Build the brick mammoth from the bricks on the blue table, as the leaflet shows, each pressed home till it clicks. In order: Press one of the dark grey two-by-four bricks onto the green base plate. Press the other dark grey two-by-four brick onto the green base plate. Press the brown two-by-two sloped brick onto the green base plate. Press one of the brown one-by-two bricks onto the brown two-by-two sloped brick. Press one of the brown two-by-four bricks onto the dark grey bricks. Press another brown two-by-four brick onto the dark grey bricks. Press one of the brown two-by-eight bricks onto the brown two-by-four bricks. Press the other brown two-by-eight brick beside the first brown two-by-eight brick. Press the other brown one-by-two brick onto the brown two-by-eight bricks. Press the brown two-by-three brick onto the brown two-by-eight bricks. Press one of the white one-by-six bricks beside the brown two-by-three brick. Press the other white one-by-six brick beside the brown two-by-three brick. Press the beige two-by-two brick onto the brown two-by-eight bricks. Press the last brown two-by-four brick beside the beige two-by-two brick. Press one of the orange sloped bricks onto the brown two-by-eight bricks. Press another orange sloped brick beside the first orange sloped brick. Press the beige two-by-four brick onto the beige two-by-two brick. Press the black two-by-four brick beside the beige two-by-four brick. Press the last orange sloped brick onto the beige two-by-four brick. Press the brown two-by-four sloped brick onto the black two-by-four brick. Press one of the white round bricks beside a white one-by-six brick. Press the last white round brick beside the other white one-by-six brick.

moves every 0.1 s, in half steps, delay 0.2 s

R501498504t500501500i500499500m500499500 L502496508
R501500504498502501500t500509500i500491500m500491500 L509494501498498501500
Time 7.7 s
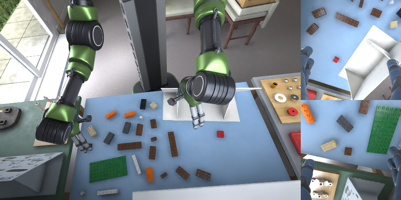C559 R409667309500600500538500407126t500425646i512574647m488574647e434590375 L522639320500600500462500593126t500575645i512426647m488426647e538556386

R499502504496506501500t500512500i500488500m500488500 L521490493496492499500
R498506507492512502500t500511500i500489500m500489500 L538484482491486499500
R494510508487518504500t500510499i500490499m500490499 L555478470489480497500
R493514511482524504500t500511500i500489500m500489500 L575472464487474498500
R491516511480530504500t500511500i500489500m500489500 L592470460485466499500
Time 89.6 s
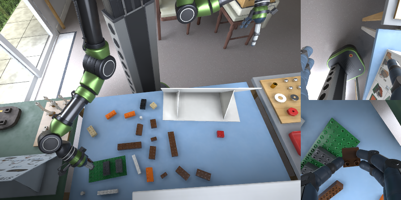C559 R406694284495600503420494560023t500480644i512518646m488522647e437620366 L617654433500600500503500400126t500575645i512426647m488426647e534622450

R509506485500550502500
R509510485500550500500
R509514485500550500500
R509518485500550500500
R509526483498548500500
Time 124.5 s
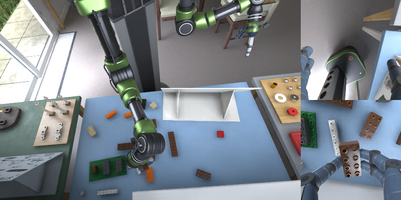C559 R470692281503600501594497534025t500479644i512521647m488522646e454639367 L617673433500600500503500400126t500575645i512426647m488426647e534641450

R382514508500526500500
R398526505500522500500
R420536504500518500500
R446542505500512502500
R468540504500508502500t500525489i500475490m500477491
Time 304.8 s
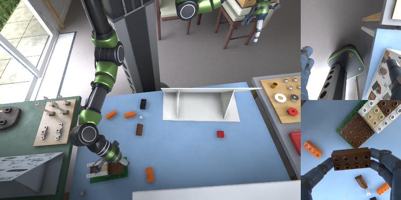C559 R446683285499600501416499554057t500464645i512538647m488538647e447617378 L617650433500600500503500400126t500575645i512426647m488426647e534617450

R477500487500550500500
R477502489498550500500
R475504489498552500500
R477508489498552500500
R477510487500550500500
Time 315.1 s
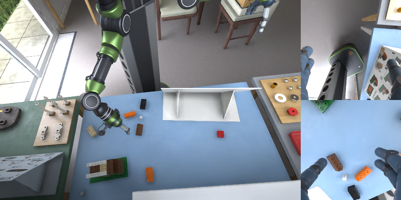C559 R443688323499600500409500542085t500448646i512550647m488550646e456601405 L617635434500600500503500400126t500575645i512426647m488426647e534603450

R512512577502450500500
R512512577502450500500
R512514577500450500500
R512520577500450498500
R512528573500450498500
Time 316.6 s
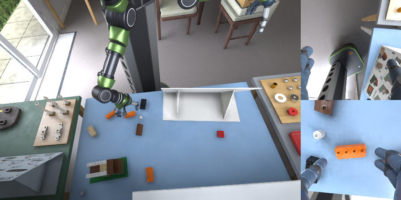C559 R448705354500600500404500472085t500448646i512550647m488550646e461598411 L617635434500600500503500400126t500575645i512426647m488426647e534603450

hold
R498502500t500502500i500498500m500498500
R498508500t500511500i500492500m500491500
R498512500t500503500i500498500m500497500
R498514500t500512499i500490500m500490500
R498512500t500497500i500502500m500502500
R498512502i500502500
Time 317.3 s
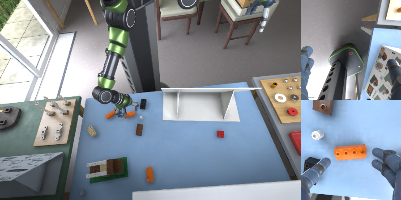C559 R448706354500600500404500472073t500455646i512545647m488545647e461598411 L618635434500600500503500400126t500575645i512426647m488426647e534603450

R498512502
R498512502
R500512500
R500512502
R500512502
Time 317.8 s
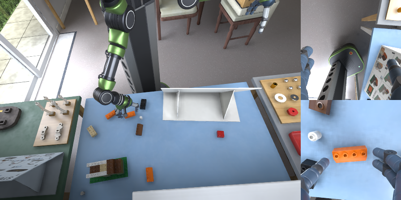C559 R448709354500600500404500472077t500452646i512546647m488546647e460599409 L617635434500600500503500400126t500575645i512426647m488426647e534603450

R500512500
R498514500
R498514500
R498512500
hold
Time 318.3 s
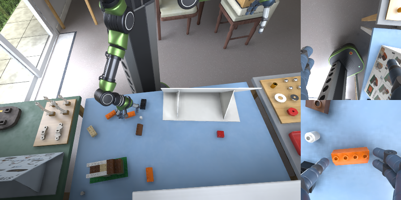C559 R448712354500600500404500472078t500452646i512547647m488546647e459599408 L617635434500600500503500400126t500575645i512426647m488426647e534603450

hold
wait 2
Rt500504500i500495500m500495500
hold
Rt500504500m500495500
Rt500505500i500495500m500495500
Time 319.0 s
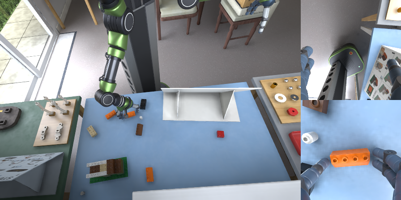C559 R448713354500600500404500472074t500454646i512545647m488545647e459600407 L617635434500600500503500400126t500575645i512426647m488426647e534603450

Rt500505500i500495500m500495500
Rt500505500i500495500m500495500
Rt500505500i500495500m500495500
Rt500500499i500495500m500499500
Rt500504500i500497500m500497500
Rt500509498i500495499m500494499
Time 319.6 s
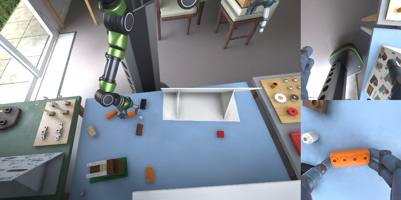C559 R448713354500600500404500472061t500460646i512538647m488538647e459600407 L617635434500600500503500400126t500575645i512426647m488426647e534603450

Rt500514498i500492499m500491499
Rm500491499
Rt500513498i500489498m500489498
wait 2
R498490500
R498480500
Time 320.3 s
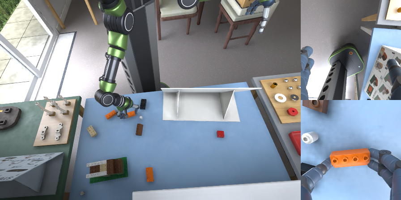C559 R448713354500600500404500472059t500461645i512537647m488537646e459600407 L617635434500600500503500400126t500575645i512426647m488426647e534603450

R498468502
R498460502500502500500
R498448498500504500500
R497440490500508500500
R497432476500518500500
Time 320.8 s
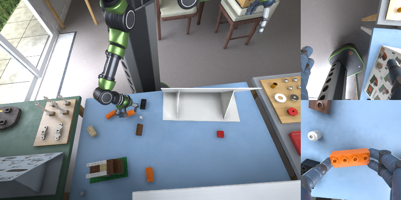C559 R448709354500600500404500473059t500461645i512537647m488537646e460599409 L617635434500600500503500400126t500575645i512426647m488426647e534603450

R494430458500530500500
R493438446500540500500
R491450436500546500500
R492462432500548500500
R492470430498548500500
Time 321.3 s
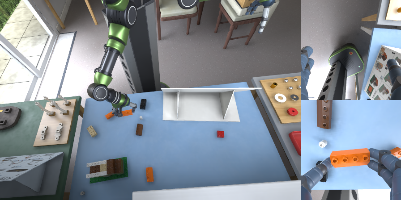C559 R447695348500600500401500489059t500461645i512537647m488537646e462597413 L618635434500600500503500400126t500575645i512426647m488426647e534603450

R492476430498548500500
R492480430498550500500
R492482428498550500500
R492484428498550500500
R492484430498550500500
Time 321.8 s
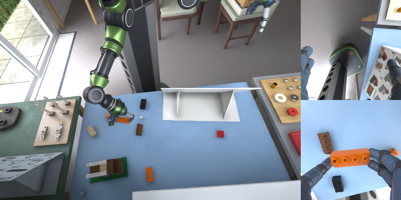C559 R446690334499600500403499522059t500461645i512537647m488537646e459599411 L617635434500600500503500400126t500575645i512426647m488426647e534603450

R490484430500550500500
R490484432500550500500
R492484432498548500500
R492484428498548500500
R494486426498550500500
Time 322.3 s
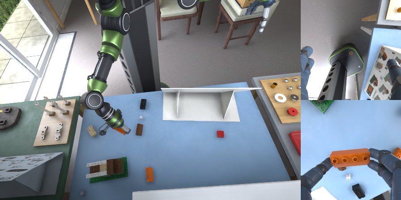C559 R444687320499600501416499554059t500461645i512537647m488537646e455600406 L617635433500600500503500400126t500575645i512426647m488426647e534603450

R494488422500550500500
R498490422500550500500
R498492420498550502500
R498494420498550502500
R498498420498548502500
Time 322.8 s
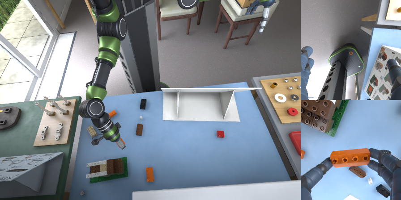C559 R443685307499600501436498577059t500461645i512537647m488537646e451602399 L617635434500600500503500400126t500575645i512426647m488426647e534603450

R496500420498548500500
R494506422498548500500
R496514426498546500500
R497524436498540500500
R499532452498530500500
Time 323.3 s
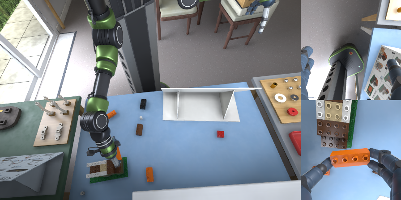C559 R443685289498600502468498595058t500461645i512537646m488537646e448603388 L617635433500600500503500400126t500575645i512426647m488426647e534603450

R500534468500520500500
R499532482500512500500
R500528492500508500500
R498524496
R498516500
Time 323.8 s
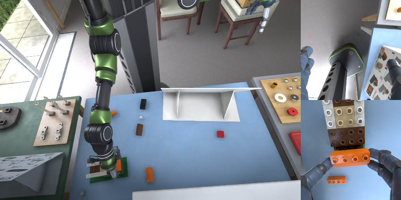C559 R443691281498600502485498599058t500461645i512537646m488537646e447603378 L617635433500600500503500400126t500575645i512426647m488426647e534603450

hold
hold
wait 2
R498500500498500500500
R496502498498500498500
R494504498496500498500
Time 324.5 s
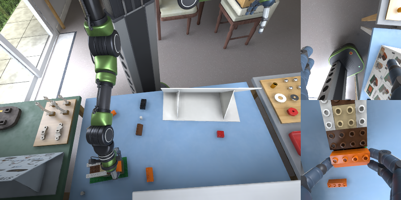C559 R443694281498600502486498599058t500461645i512537646m488537646e447603376 L617635433500600500503500400126t500575645i512426647m488426647e534603450

R492504498
R494504500
R494504502
R496504500
hold
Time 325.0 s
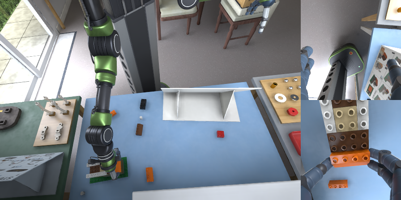C559 R442695280499600500486500599058t500461645i512537646m488537646e447603376 L617635433500600500503500400126t500575645i512426647m488426647e534603450

R498504500
R498504502
R498504502
R498504502
hold
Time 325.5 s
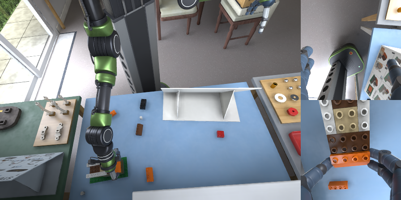C559 R441696280499600500486500599058t500461645i512537646m488537646e447603375 L617635433500600500503500400126t500575645i512426647m488426647e534603450

hold
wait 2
R500502504500500502500
hold
R500502506498500502500
hold
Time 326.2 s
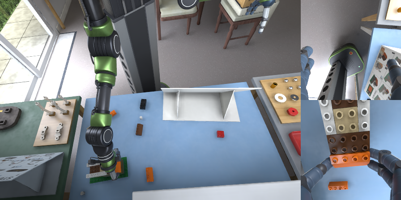C559 R441696280499600500486500599058t500461645i512537646m488537646e447603375 L617635433500600500503500400126t500575645i512426647m488426647e534603450

R500500506
hold
hold
hold
R500504502t500516498i500488498m500488498
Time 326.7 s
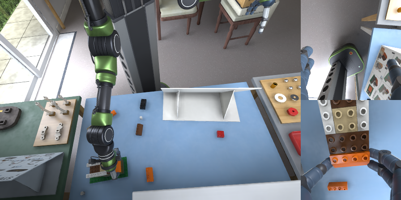C559 R441696280498600499486500599058t500461645i512537646m488537646e447603376 L617635433500600500503500400126t500575645i512426647m488426647e534603450

R500508502t500525494i500480496m500480496
R500512504t500530492i500477495m500477495
R500514504t500530492i500476495m500476495
R500518504
R500524504
R500528504
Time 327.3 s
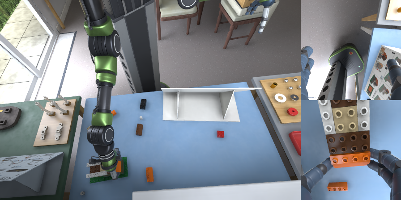C559 R441697280498600499486501599057t500462645i512536646m488537646e447603375 L617635434500600500503500400126t500575645i512426647m488426647e534603450

R500530504502500500500
hold
hold
hold
hold
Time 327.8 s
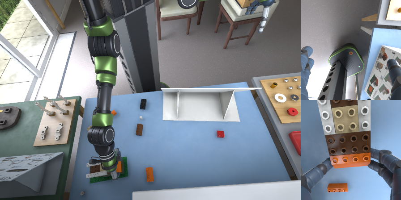C559 R441698280497600499486501599057t500463644i512537646m488537646e447603374 L618635434500600500503500400126t500575645i512426647m488426647e534603450

R500518506
R500512506
R500504506
R500500506
R500498506 L498498498
hold
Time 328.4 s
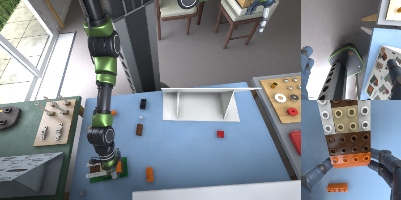C559 R441698280497600500486500599057t500463644i512537646m488537646e447603374 L617635434500600500503500400126t500575645i512426647m488426647e534603450

hold
hold
hold
hold
Rt500523495i500482497m500481497
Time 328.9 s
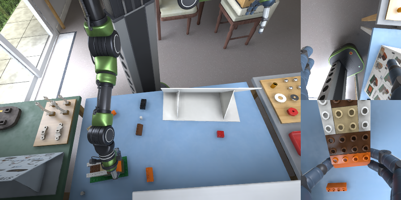C559 R442697281498600500486500599057t500463644i512537646m488537646e447603375 L617635433500600500503500400126t500575645i512426647m488426647e534603450

Rt500508499i500494500m500494500
Rt500499500i500501500m500501500
Rt500498500i500502500m500502500
Rt500497500i500503500m500503500
Rt500496500i500504500m500504500
Rt500488500i500511500m500511500
Rm500509500
Rt500493501i500507500
hold
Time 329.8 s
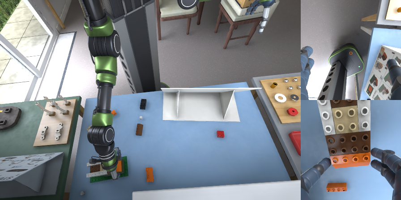C559 R442697281498600500486500599075t500453645i512545647m488546646e447603375 L617635433500600500503500400126t500575645i512426647m488426647e534603450

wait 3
R498492502
R498482502
R498472502
R500464502
R496452508500498500500
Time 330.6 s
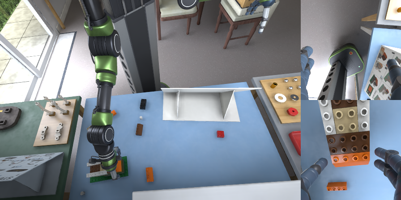C559 R441696281498600499486500599084t500449646i512550647m488549646e447603376 L617635433500600500503500400126t500575645i512426647m488426647e534603450

R493446516500492500500
R486444533500482500500
R478450547500470500500
R473466561500462500500
R471482566500454500500
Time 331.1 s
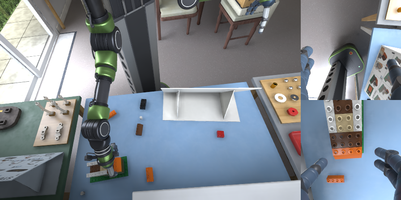C559 R440687284497600499481500598084t500449646i512550647m488549646e447603382 L617635433500600500503500400126t500575645i512426647m488426647e534603450

R472492568500452500500
R473498565500450498500
R475502565502450498500
R477506563500450498500
R479508565500450500500
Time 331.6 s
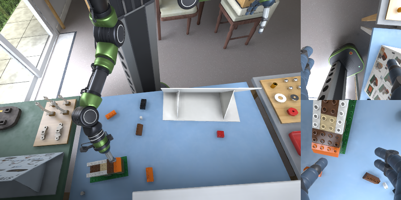C559 R435684295498600499455500589084t500449646i512550647m488549646e450603391 L617635433500600500503500400126t500575645i512426647m488426647e534603450

R479508563500450500500
R481510563502450500500
R483510563502450500500
R483512561502450500500
R483510561500450500500
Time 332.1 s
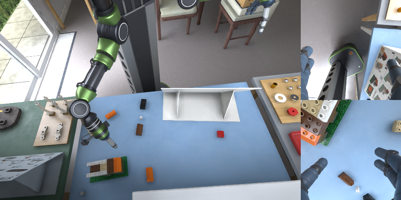C559 R431685308499600498428500569084t500449646i512550647m488549646e453602395 L617635433500600500503500400126t500575645i512426647m488426647e534603450

R485510563502450498500
R487510565502450498500
R487512563502450500500
R485514561502450500500
R483512559502452500500
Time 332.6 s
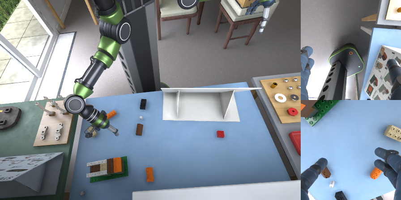C559 R428687321499600498407500537084t500449646i512550647m488549646e456602396 L617635433500600500503500400126t500575645i512426647m488426647e534603450

R483510561502452500500
R483510559502450500500
R483510559502450500500
R483510559502450500500
R481510561502450500500
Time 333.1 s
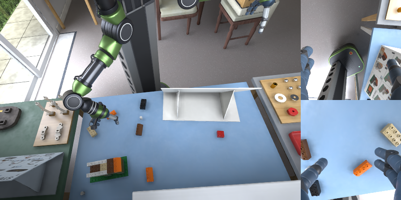C559 R426690332500600499400500508084t500449646i512550647m488549646e458602396 L617635433500600500503500400126t500575645i512426647m488426647e534603450

R481512561502450500500
R479514563502450500500
R483520561502450500500
R485524561502452500500
R487534555502456502500
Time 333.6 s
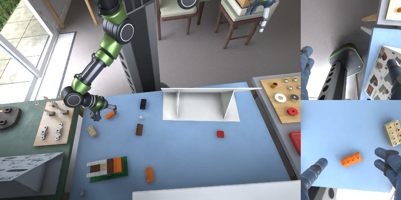C559 R421692344500600499404500470084t500449646i512550647m488549646e459602396 L617635433500600500503500400126t500575645i512426647m488426647e534603450

R487544551502460502500
R488548539502470502500
R491548524500478500500
R495542514
R498536508500494500500
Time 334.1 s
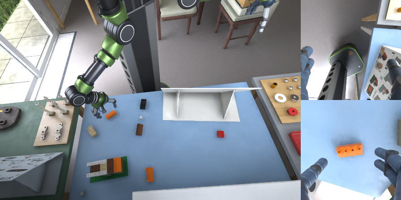C559 R419700354500600499416500446084t500449646i512550647m488549646e460602395 L617635433500600500503500400126t500575645i512426647m488426647e534603450

R498524504
hold
hold
hold
hold
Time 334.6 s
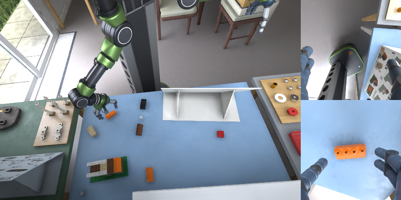C559 R419705355500600500418500443084t500449646i512550647m488549646e458602393 L617635433500600500503500400126t500575645i512426647m488426647e534603450

R498502500t500502500i500498500m500497501
R498506500t500509500i500493500m500492501
R500508500502500500500t500503500i500498500m500497500
R502512502t500511500i500491500m500491500
R502514502t500498500i500501500m500502500
R500514500m500503500
R500514500
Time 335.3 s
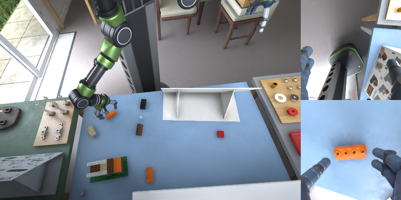C559 R419707355500600500418500443073t500455646i512545647m488544647e457602392 L617635433500600500503500400126t500575645i512426647m488426647e534603450

R500512500
R500512500
R498512500t500499500
R498512500
R500512500
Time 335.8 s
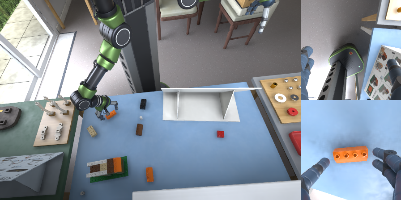C559 R419709355500600500418500443077t500453646i512546647m488546647e456603391 L617635433500600500503500400126t500575645i512426647m488426647e534603450

R502514502
R500514502
R500510500
hold
hold
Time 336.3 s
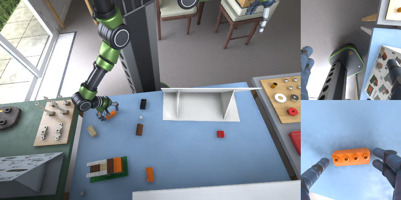C559 R419712355500600501418500443077t500452646i512546647m488546647e455603390 L617635433500600500503500400126t500575645i512426647m488426647e534603450

hold
Rt500504500i500496500m500496500
R498500502i500495500m500495500
Rt500504500
Rt500504500i500495500m500495500
Rt500505500i500495500m500495500
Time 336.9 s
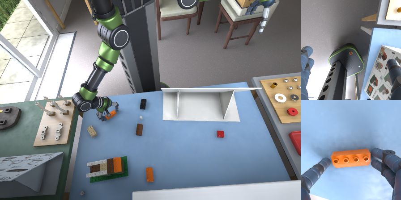C559 R419713355500600500418500443072t500455646i512544647m488544647e454603390 L617635433500600500503500400126t500575645i512426647m488426647e534603450

Ri500495500m500495500
Rt500505500i500495500m500495500
R500500500t500500499i500495500m500495500
Rt500503500i500498500m500498500
Rt500510498i500494499m500494499
Rt500517497i500491498m500491498
